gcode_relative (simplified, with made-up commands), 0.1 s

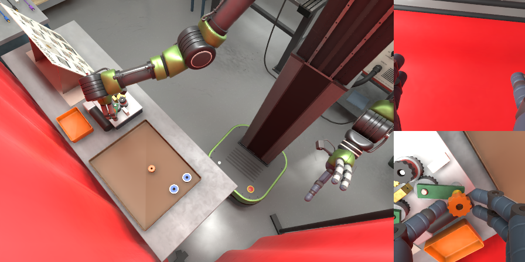R 536 -530 970, 4 8 -100, 57 81 9, 31, tips 0 -25 145, 12 23 147, -12 23 147. L 360 215 1215, 100 0 7, 7 0 -100, 126, tips 0 75 145, 12 -74 147, -12 -74 147. Base. Camera 721 22 1857, -36 -24 -90, -67 74 7

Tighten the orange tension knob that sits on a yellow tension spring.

T1 G91 G1 X0.5 Y0.4 Z0.1 A-0.2 B0.1 C12.4 S30.5
